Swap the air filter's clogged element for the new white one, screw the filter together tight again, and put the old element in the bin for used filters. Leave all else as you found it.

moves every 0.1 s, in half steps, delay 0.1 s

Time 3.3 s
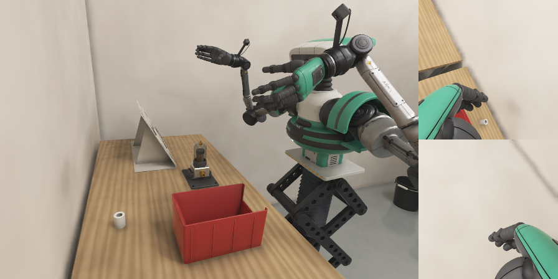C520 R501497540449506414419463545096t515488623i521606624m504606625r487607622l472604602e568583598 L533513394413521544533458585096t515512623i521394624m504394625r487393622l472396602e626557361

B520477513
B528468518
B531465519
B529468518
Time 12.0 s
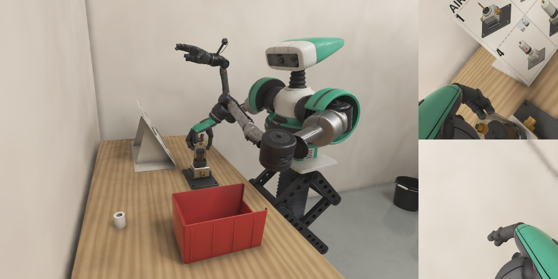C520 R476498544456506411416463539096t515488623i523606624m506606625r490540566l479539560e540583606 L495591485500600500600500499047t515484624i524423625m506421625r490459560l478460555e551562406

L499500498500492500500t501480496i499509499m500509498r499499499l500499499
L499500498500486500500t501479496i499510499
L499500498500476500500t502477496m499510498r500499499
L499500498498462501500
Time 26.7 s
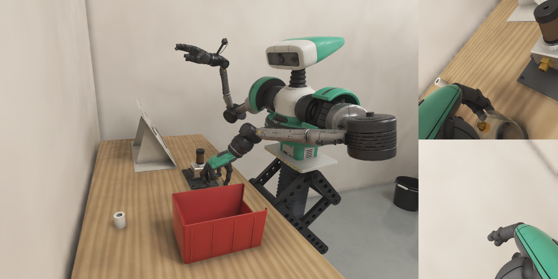C520 R476498544456506411416463539096t515488623i523606624m506606625r490540566l479539560e541583606 L511608439501600500600499493046t515484624i524422625m507423625r490457556l478458551e593540376

R502498496497496499500
R505494490491492496500
R508490483485486495500
R511486477480480494500e491496501
R513482471472474489500e492496503
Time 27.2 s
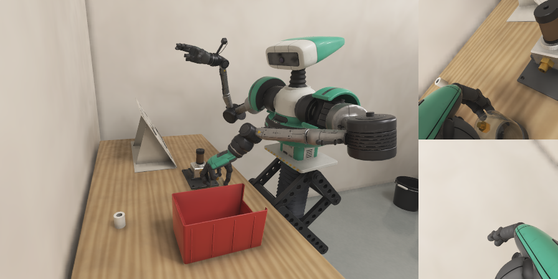C520 R477496542461501408413467536096t515488623i523606624m506606625r490540566l479539560e540583605 L511608439501600500600499493046t515484624i524422625m507423625r490457556l478458551e593540376

R517478466467468485500e490496499
R522470463462464481500e486494492
R526468463457458477500e483496492
R529464463452452471500e483496492
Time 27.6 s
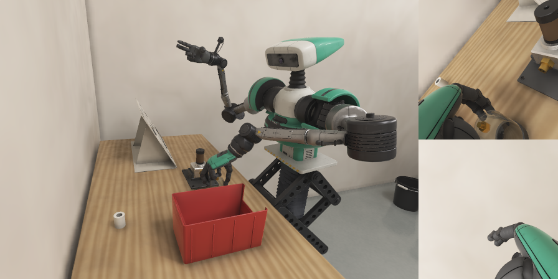C520 R482491535482482403404484521096t515488623i523606624m506606625r490540566l479539560e537582605 L511608439501600500600499493046t516484624i524422625m507423625r490457556l478458551e593541376

R528462466448446466500e482496490
R528456469444440459500e481494488
R525454475443436453500e479492489
R522454482443430446500e478492488
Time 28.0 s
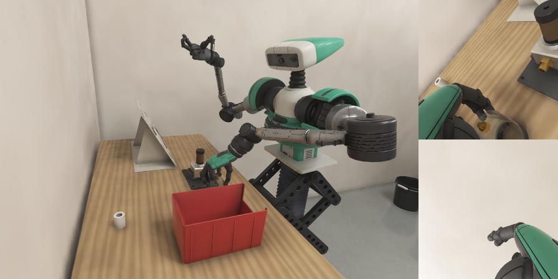C520 R490480527512442419404513476096t515488623i523606624m506606625r490540566l479539560e532580603 L511607439501600500600499493046t516484624i524422625m507423625r490457556l478458551e593541376

R515454486440426438500e478492488
R505454492441422431500e477488486
R494460494442416425500e477488486
R481464495442412421500e476486484
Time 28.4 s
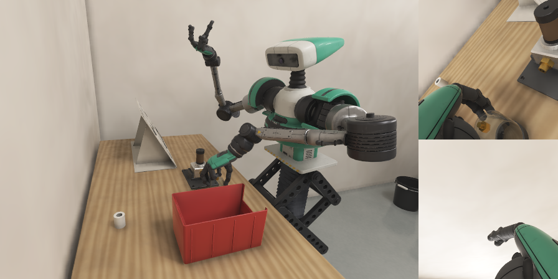C520 R492470526513412455437528427096t515488623i523606624m506606625r490540566l479539560e529578601 L511608439501600500600499493046t516484624i524422625m507423625r490457556l478458551e593541376

R468470494443410415500
R459478490443408413500
R454484484445408412500
R456486478445408412500
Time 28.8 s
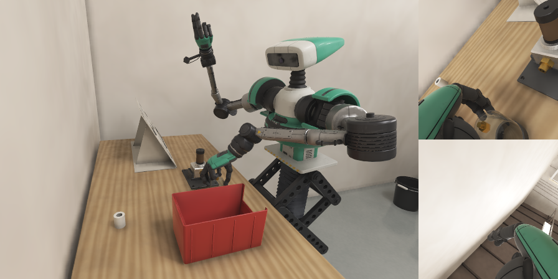C520 R483462525464407494520499402096t515488623i523606624m506606625r490540566l479539560e522572597 L511608439501600500600499493046t516484624i524422625m507423625r490457556l478458551e593541376

R460488473446408413500 L500498500
R467490469446410416500e478464490
R473494467446416416500e483454499
R477496467446420416500e484452501
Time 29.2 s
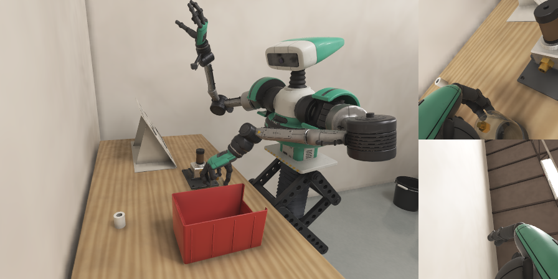C520 R473461519420443483556439444096t515488623i523606624m506606625r490540566l479539560e517565595 L511608439501600500600499493046t516484624i524422625m507423625r490457556l478458551e593541376

R478504464446426416500e486452500
R476512465444432417500e490450499
R474520469442440418500e494452501
R474528474442448418500e497454502
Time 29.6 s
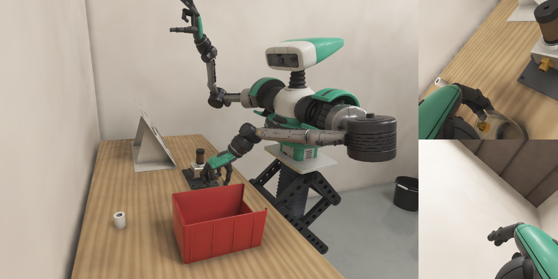C520 R467464510415483451519402501096t515488623i523606624m506606625r490540566l479539560e515555595 L511607439501600500600499493046t516484624i524422625m507423625r490457556l478458551e593541376

R473542475443458415500e498456504
R471566464446468409500e496452498
R473608437463478406500e491456489
R488650404493484413500e483462473
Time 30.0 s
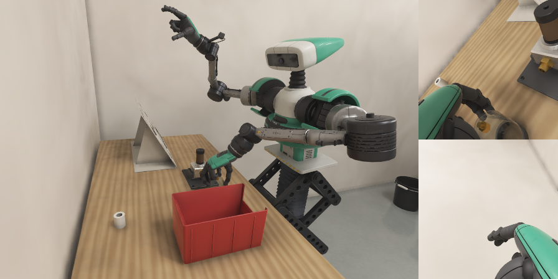C520 R461477502431509428452420536096t515488623i523606624m506606625r490540566l479539560e514545594 L511607440501600500600499493046t516484624i524422625m507423625r490457556l478458551e593541376

R510684388524488424500e476476461
R534694392543490436500e473480453
R549692413551490445500e476482454
R561682439554490450500e481478458
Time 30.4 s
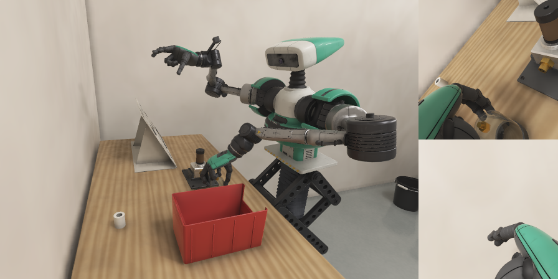C520 R463513481450548428417449523096t515488623i523606624m506606625r490540566l479539560e510542587 L511608439501600500600499493046t516484624i524422625m507423625r490457556l478458551e593541376

R567668463555492456500e484478458
R566648485552494463500e487480463
R563632503551496468500e490480464
R559614515549498472500e491482466
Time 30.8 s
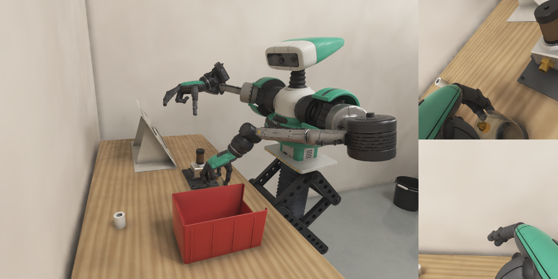C520 R479555473478587456403476502096t515488623i523606624m506606625r490540566l479539560e506537577 L511607439501600500600499493046t516484624i524422625m507423625r490457556l478458551e593541376

R553596521544498475500e492486472
R546576525539498480500e494486475
R539562528534498483500e496486479
R530546526528500488500e498484485
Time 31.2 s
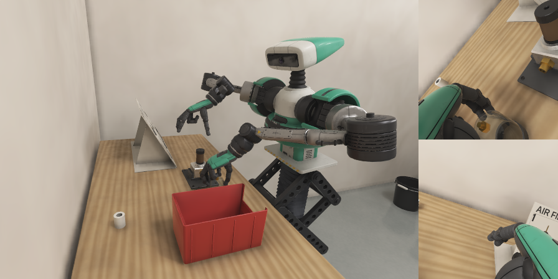C520 R489574479492598482400491496096t515488623i523606624m506606625r490540566l479539560e504535573 L511607439501600500600499493046t516484624i524422625m507423625r490457556l478458551e593541376

R524534523522500491500e497494488
R515522517515500493500e499496494
R508512509508500495500
hold
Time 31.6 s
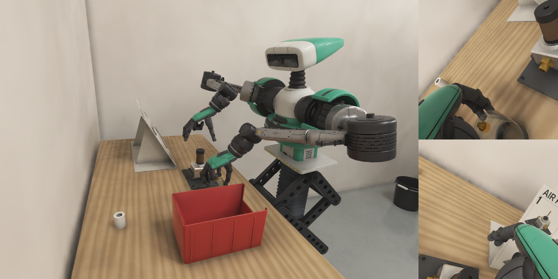C520 R494582484500600499400500496096t515488623i523606624m506606625r490540566l479539560e504533570 L511608439501600501600499493046t516484624i524422625m507423625r490457556l478458551e593541376

hold
hold
hold
R502502499i500498501
R501512497t500506501i500491501m500494500
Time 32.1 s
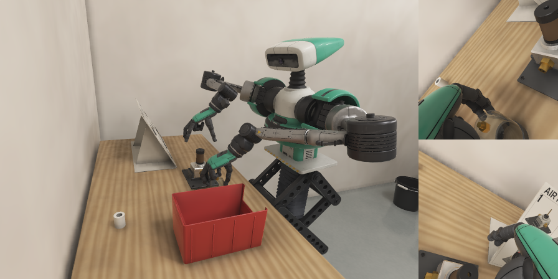C520 R495582484500600500400500496096t515488623i523605624m506606625r490540566l479539560e504533570 L511607439501600500600499493046t516484624i524422625m507423625r490457556l478458551e593541376

R501524494t500511501i500486501m500488500
R500538496t500511501i501488500m500488500
R501546497t500512500i501490500m500488500
R502542499t500512500i500489500m500488500
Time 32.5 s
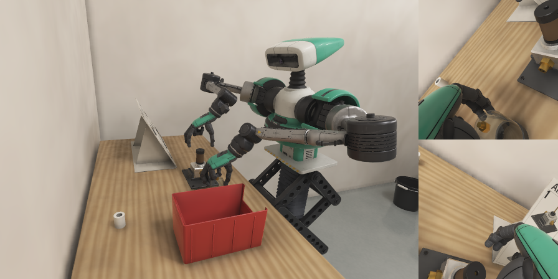C520 R494589483500600500400500496078t515499624i524591625m506594625r490540566l479539560e503535569 L511607439501600500600499493046t516484624i524422625m507423625r490457556l478458551e593541376

R502532499t500512500i500488500m500488500
R500518500t500513500i500489500m500488500
Rt500511500i500488500m500488500
Rt500510500i500488500m500488500
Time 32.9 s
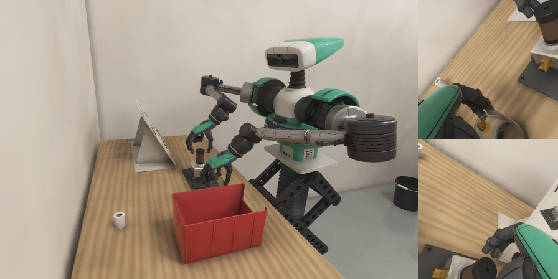C520 R494595483500600500400500496049t515514624i524577626m506579625r490540566l479539560e503538568 L511607439501600500600499493046t516484624i524422625m507423625r490457556l478458551e593541376

R502498499500498500500t500509500i500489500m500488500
Rt500509500i500494500m500495500
Rt500506500i500498500m500499500
Rt501509498i499493498m500495498r500501499l500500499
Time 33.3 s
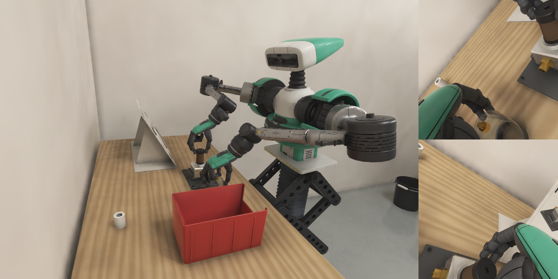C520 R495594483500600500400500495029t515524624i524568626m506569625r490540565l479539559e503538568 L511607439501600500600499493046t516484624i524422625m507423625r490457556l478458551e593541376

Rt502520494i498487496m500489495r500500497l501500497
Rt503527490i497482494m500485493
Rt503526491m500486494r500500497l501501497
Rt503529490i497481494m499484494r500500497l501500497
hold
R501498502r500500497l500500498
R501498502500498500500
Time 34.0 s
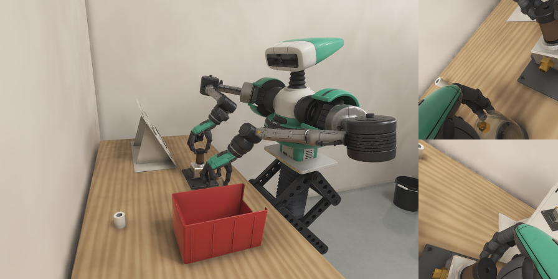C520 R494595483500600500400500495028t515524624i524567626m505568625r490540561l479539555e503538569 L511608439501600501600499493046t516484624i524422625m507423625r490457556l478458551e593541376

Rt503528491i498482495m500485495r500501497l500500498
hold
Rt503526492i498483495m500486495r500501498l500501498
Rt502525492i497484495m500487495
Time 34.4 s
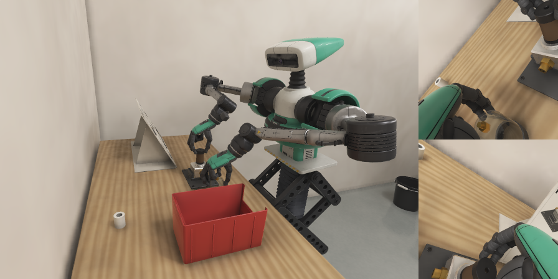C520 R494594483500600500400500494028t515524624i524566626m506567625r490541557l478540552e503539569 L511608439501600501600499493046t516484624i524422625m507423625r490457556l478458551e593541376

Rt502523493i497485495m500488496r500501499
R503498501500498500500t501522494i498486496m500489496r500501499l500501499
R503498501500496500500t501521494i498486496
R503500501500492500500r500501499l500501499
R503500501500486500500r499502499e505494511
R503498501500478500500i498487496
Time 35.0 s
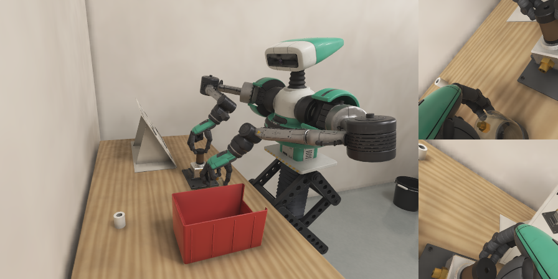C520 R494595483500600500401500490028t515523624i524566626m506567625r490542556l478542551e503538570 L511608439501600500600499493046t516484624i524422625m507423625r490457556l478458551e593541376

R503498501500464500500i498486496
R501500502499448498500
R501500502499430498500
R503500501499414498500e530506571
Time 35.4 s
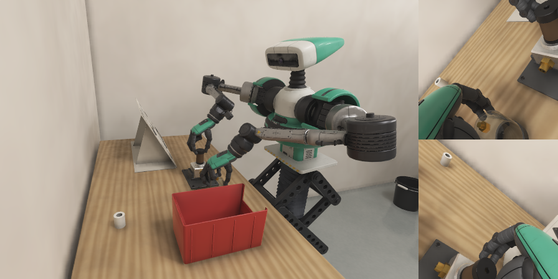C520 R494594483500600500406500466028t515523624i525566626m506567625r489543556l478542551e505539577 L511608439501600501600499493046t516484624i524422625m507423625r490457556l478458551e593541376

R503500501499406498500
R502500503499406498500
R502502503499408498500
R502502503499408498500
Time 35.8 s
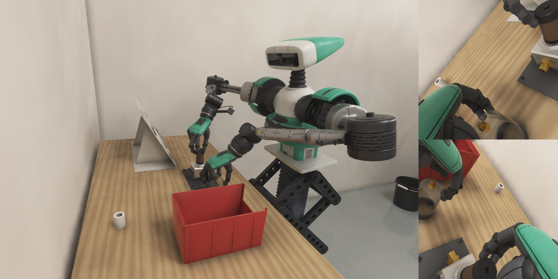C520 R494594483500600501453501412028t515524624i525566626m506567625r489543556l478542551e511541590 L511608439501600501600499493046t516484624i524422625m507423625r490457556l478458551e593541376

R502502503498408497500
R501502502498410497500
R501502502499408498500
R501502502499408498500e475518452
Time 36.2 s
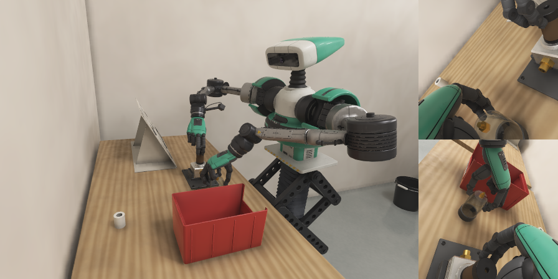C520 R494594483500600500517501402028t515523624i525566626m506567625r489543556l478542551e509545586 L511608439501600500600499493046t516484624i524422625m507423625r490457556l478458551e593541376

R501500502499436498500t502523494
R501500502499474498500
hold
hold
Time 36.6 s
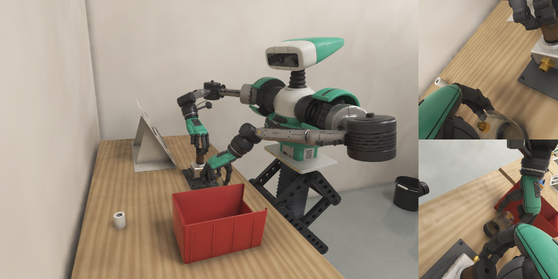C520 R495594483500600500551500414028t515523624i525566626m506567625r489543556l478542551e507547581 L511608439501600501600499493046t516484624i524422625m507423625r490457556l478458551e593541376

R501502497t501520495i498488496m500491497
R502502492500502500500t501508499i499495499m500496499
R502500487500504500500t500501500i500501500m500501500
R501500483500506500500t500500499i500502500m500502500
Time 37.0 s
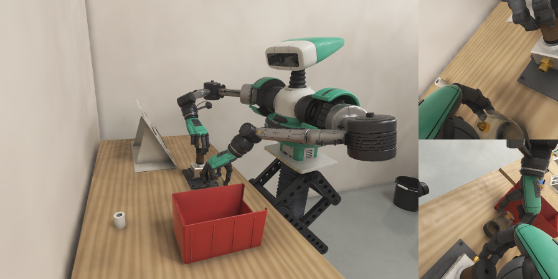C520 R495594483500600500551500414029t515521625i525565626m506566625r489543556l478542551e506547581 L511607440501600500600499493046t516484624i524422625m507423625r490457556l478458551e593541376

R501500478500508500500t500501499i500503500m500504500
R500500477500508500500t499502499i500504500m500504500
R497500480497510499500t499503499i500506500m500505500
R497500483497512499500t499502500i500511500m500509500r500499502l500499501
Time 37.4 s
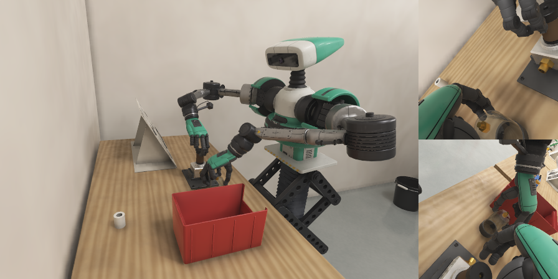C520 R494594479500600500546500411044t515510624i525569626m506570625r489543556l478542551e505546578 L511607440501600500600499493046t516484624i524422625m507423625r490457556l478458551e593541376

R497500483500514500500t500505500i499509500r500498506l501498505
R497500483500512500500r500498504l501498504
R498500485498512501500t501509500r500498506l501499506
R499500484498514501500t502510500r500499505
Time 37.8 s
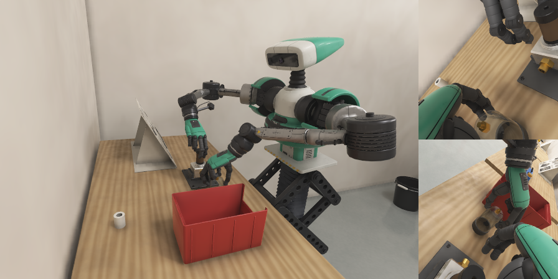C520 R493594477500600500539500408056t513507624i524578626m506578625r490541560l478540554e505546578 L511607440501600500600499493046t516484624i524422625m507423625r490457556l478458551e593541376

R502498485500514500500t503511500l501500504e499488498
R505498485500512500500t504511500m501500500l500500502
R508500486500512500500t506511500r500500501
R509498488500514500500t508510500
